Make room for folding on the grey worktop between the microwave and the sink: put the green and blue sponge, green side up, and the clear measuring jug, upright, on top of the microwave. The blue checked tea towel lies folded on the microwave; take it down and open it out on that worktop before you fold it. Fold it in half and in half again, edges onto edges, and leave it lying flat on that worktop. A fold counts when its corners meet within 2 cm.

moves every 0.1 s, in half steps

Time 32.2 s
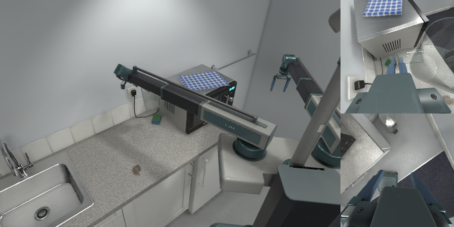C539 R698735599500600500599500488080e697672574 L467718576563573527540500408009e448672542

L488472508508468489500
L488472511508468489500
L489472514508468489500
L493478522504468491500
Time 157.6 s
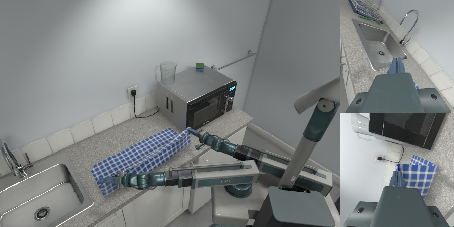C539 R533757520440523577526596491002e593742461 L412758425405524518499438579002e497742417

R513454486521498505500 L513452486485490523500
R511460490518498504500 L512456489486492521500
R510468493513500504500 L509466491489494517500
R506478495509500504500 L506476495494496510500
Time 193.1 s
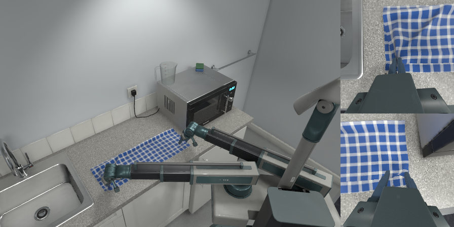C539 R525800533481590540590500544042e558743496 L411800449474590534576498565003e454743428

R502514499482500491500
R502512499483500493500
R503508501486500494495
R503504501491500496500
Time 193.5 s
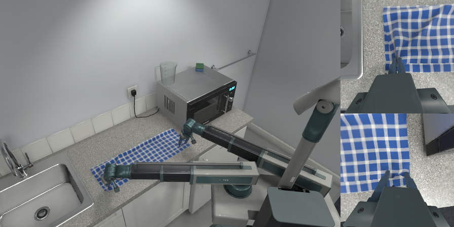C539 R525803533486595529590500544042e555743502 L411800449474590534576498565003e454743428

R500500500497502499483
R502498499500502500500
R502496499500502500490
R502496499500502500490
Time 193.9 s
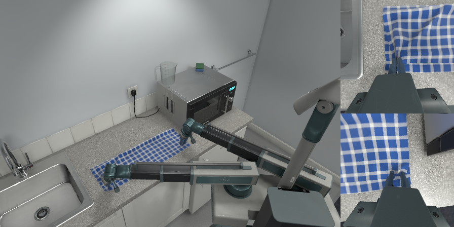C539 R525804533488596526590500543018e554744503 L411801449473590534576498565003e454744428

R502496499500502500491
R502496499498502501492
R502496499499502503500
R503496501501502502495
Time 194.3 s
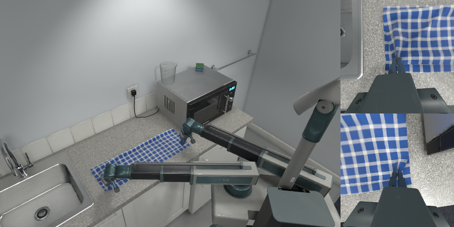C539 R525804533488596526591500542005e554744503 L411801449473590534576498565003e454744428

R503496501500502500500
hold
R502496499500502500500
R502496499501502502500
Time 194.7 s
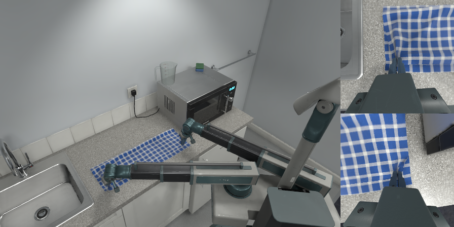C539 R525804533488596526591501540002e554744503 L411801449474590534576498565003e454744428

R504494498504502503500
R503488496512502505500
R504484494517500507500
R504482495515500508500
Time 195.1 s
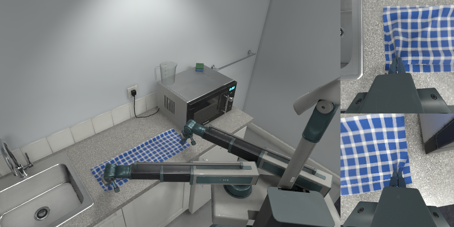C539 R525802532485593533592501540002e556744498 L411801449474590534576498565003e454744428

R503484496513500507500
hold
R501494497503500501500
hold
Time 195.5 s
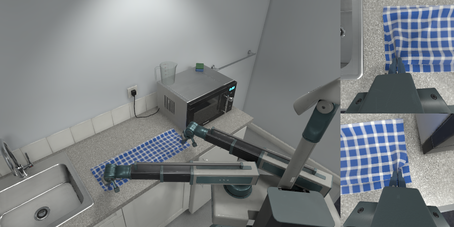C539 R525801532482591538592502540002e558744495 L411801449473590534576498565003e454744428

hold
hold
R505498497 L505496497
R507498492499500498500 L509496495
R511498486 L513496491
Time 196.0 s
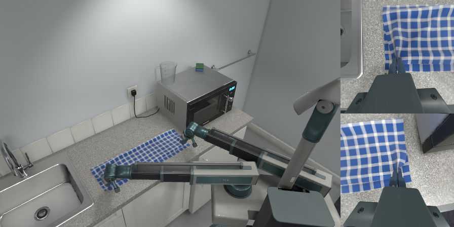C539 R526801531482591538592501540002e559744494 L412801449474590534576498565003e454744428

R513498482497498499500 L515496490497502499500
R515500481497498499500 L515498490
R513500482496500497500 L516500492496502497500
R510502484494500496500 L513502491494500496500
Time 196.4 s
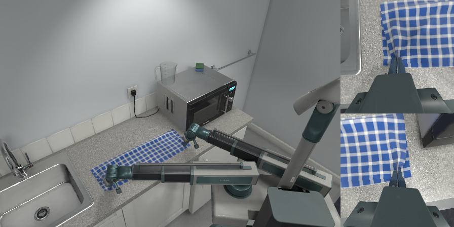C539 R528801527483592536591501541002e561744491 L415801447475591532577498564003e456744427

R508504489492500497500 L508504494493500495500
R506504495492500497500 L507504496493500495500
R505502497494500496500 L505502497493500495500
hold
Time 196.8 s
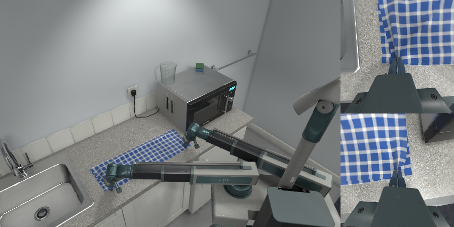C539 R529802525485594532591501541002e560744493 L416803446478594528577499564003e456744429

hold
hold
R504496495 L503494496
R506494495501500502510 L504496494500500500506
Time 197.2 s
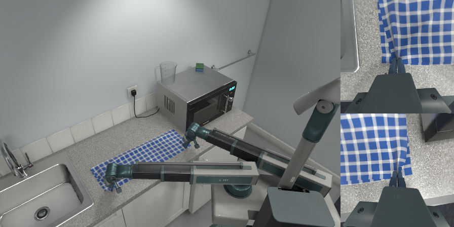C539 R530803525485594531591501541002e561744493 L416803446479594527577499564003e455744429

R506494495503498501507 L503496492499502498500
R507496496502498499522 L499498494497502499522
L495496494
R504496500500498500539 L493496495498502501528
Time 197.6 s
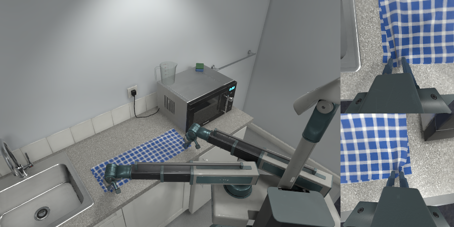C539 R531802524485594532591500542019e562744491 L416803444480594526577499564032e454744428

R505496502 L492496493
R505496502500498500530 L492496493499502498517
R503496501502498499500 L492496493499502498500
R503496501502498499505 L491496496498502501505
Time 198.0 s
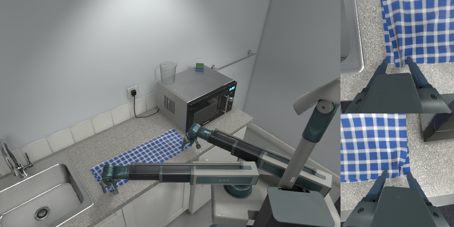C539 R531802525485593533590499543060e562744491 L413803443481595525578499562060e451744427

R503496501500498500500 L494496496
hold
R502496499503500501500 L501494497503502501500
R502492499505500502500 L502490499506502504500
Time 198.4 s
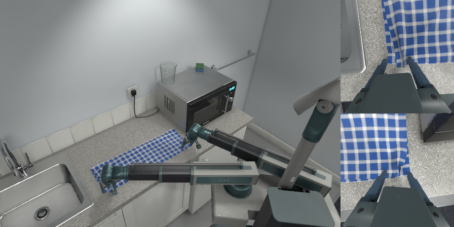C539 R531802525484593534590499544060e563744491 L413803442480594526579499561060e451744426

R502486499512500505500 L502484499512500510500
R502478499518500509500 L501476497519498515500
R504472498522500511500 L501468497523500518500
R503468496523500511500 L501464497523500519500
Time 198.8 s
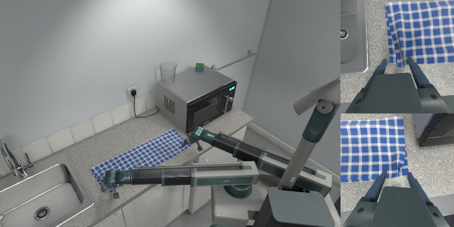C539 R532798525478586546590499544060e567744485 L412798442470587539579500562060e456744420

R501472497521500510500 L501466497520500517500
R502478499515500508500 L501474497514500511500
R503486501 L500484500508500507500
hold
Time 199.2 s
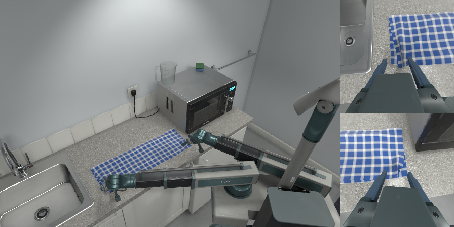C539 R532794524474580554590499544060e570744479 L412794442463580547579500562060e461744415

hold
L502496499
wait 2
R501498502500486500500 L505498502499500498493
R500500504497472499500 L510502506496500497479
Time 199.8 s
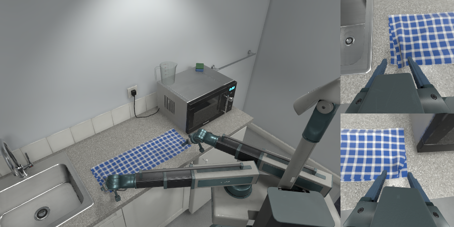C539 R531794525472581552588499548060e571744480 L412795442464581547579500562060e461744415

R501500506497462499500 L513504509495500496500
R499500507498452501500 L516506510495500494466
R499496507501448502500 L516506510493500495500
R498492505504450503500 L515506508494500496481
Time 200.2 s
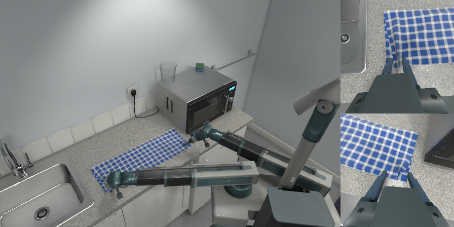C539 R531794526455581538564500577060e579744487 L416797444467584542579500562022e462744419

R500494504504458503500 L512506505493500495500
R500496504500464500500 L506506504493500495500
R500498504499462498500 L504508503490500494500
R498500505499456498500 L503510501489500492500
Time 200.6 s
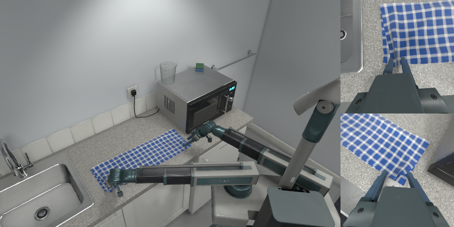C539 R530794527445581523538499593060e584744496 L417799445471588537579500562022e461744422

R499498507499454498500 L502510499488500490500
R501496506500454500500 L502510499487500488500
R502494504499462503500 L503510501487500491500
R502492504500472504500 L502508499487500491500
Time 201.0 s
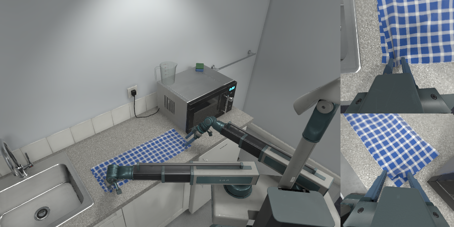C539 R530794529441580505508500600060e586744508 L417802445478593528579500562022e457744427

R501494502501484502500 L502506499488500490500
L500504500489500492500
L502502499492500493500
L502500499493500495500
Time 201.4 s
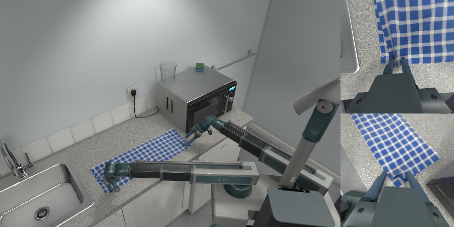C539 R530794529440580502503500600060e586744510 L417804445483596522579500562022e453744431

L502498499
L501496497500500500506
L499496498500500500500
L496496497500500500512
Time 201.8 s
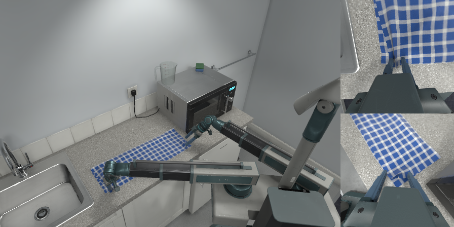C539 R530794529440580502503500600060e586743510 L417804445484597520579500562023e452743432

L495496496
L493496495500502500511
L493496495
L493496495500500500507
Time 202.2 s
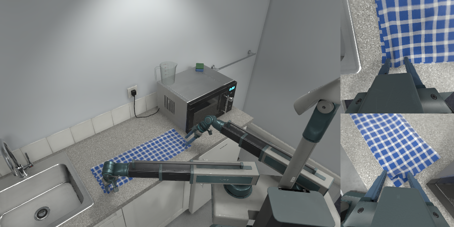C539 R530794529440580502503500600060e586743510 L415804444485597520579500561046e450743431

L495496494
L495496494501502502506
L493496495
L493496495498500501504
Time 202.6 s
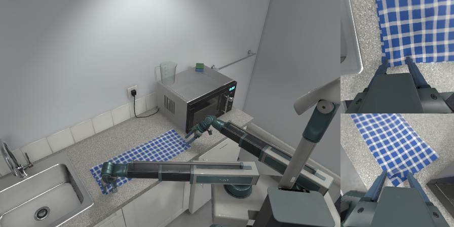C539 R530794529440580502503500600060e586744510 L414804443485597520580500560055e449744430

L495496496
L496496497
hold
L499496498504500503500
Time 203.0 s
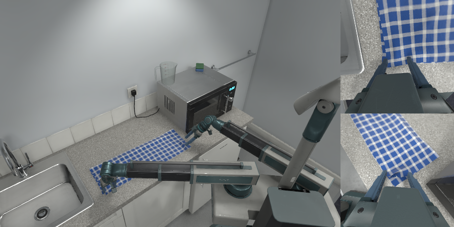C539 R530794529440580502503500600060e586743510 L413804443485597520580500561056e448743430

L499492498508500507500
L501486497513500512500
L504480498519500515500
L502472499524500517500
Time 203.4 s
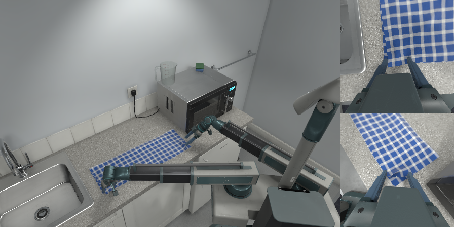C539 R530794529440580502503500600060e586743510 L413802443476592531579500561056e453743425

L502468499525498519500
L502466499525498519500
L504468498522500516500
L502474499515500512500
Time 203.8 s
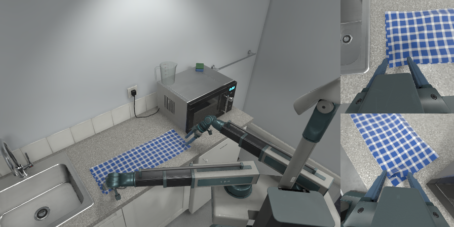C539 R530794529440580502503500600060e586743510 L413795442465582545579500561056e460743417

L502484499
L503492501504500503500
hold
hold
R503500492493502499500
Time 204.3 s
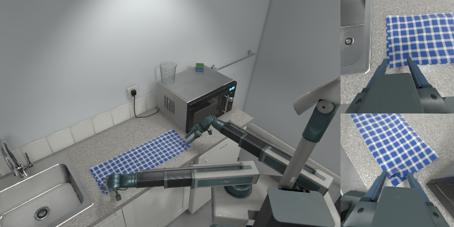C539 R530794529440580502503500600060e586743510 L413794443464581547579500561056e462743416

R503502483486506498500
R502504477478510496500
R502504470471512492500
R502502468469512491500
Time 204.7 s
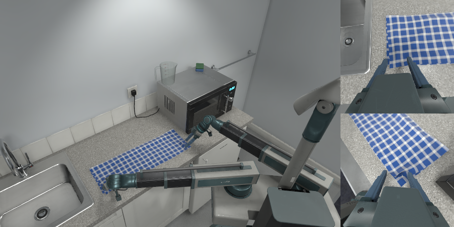C539 R530795525442582495509513599060e584744511 L413794443464580547579500561056e462744415

R501500466469514491500
R502500465468514490500
R502498465469514487503
R501498466469514487500
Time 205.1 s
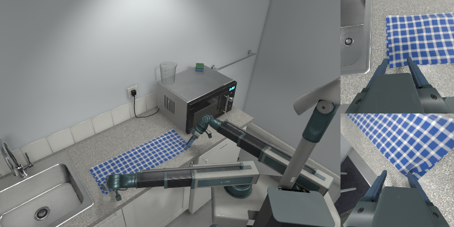C539 R530796516448583479523537590060e581744512 L413794443464580547579500561056e462744415

R502496468470512486500
R502500472473510482500
R501504479477510476500
R501506484479508472500
